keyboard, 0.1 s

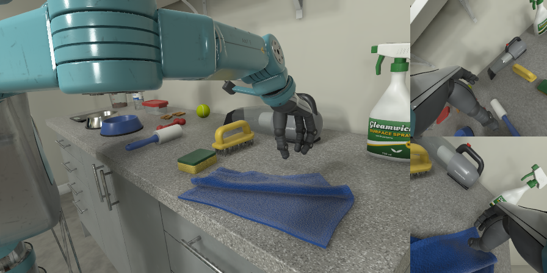R 166 215 550, -1 100 0, 83 1 56, 30, tips 15 24 124, 21 69 125, 4 69 125. L -172 -53 844, 0 100 0, -77 0 -64, 96, tips 15 12 123, 21 -106 124, 4 -106 125. Camera 291, -3 29 96, 99 11 0

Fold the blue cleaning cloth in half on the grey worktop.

R> d8 f4 e1 x1
